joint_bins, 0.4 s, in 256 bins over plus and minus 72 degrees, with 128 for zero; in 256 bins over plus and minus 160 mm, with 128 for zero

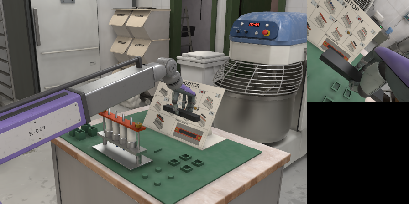R joints -3 99 263 -2 -62 4, 895 53 1124, -1 0 -100, 100 -1 -1, 23, tips 15 24 122, 21 62 122, 4 62 123, -13 62 119, -28 59 108. Torso joints 712. Base. Camera -36 -784 1550, 65 70 -30, 74 -68 0

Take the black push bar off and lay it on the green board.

133 118 152 132 138 122 23 128 128 128 128 128 128 128 128 128 128 128 128 128 128 128 128 128 128 128
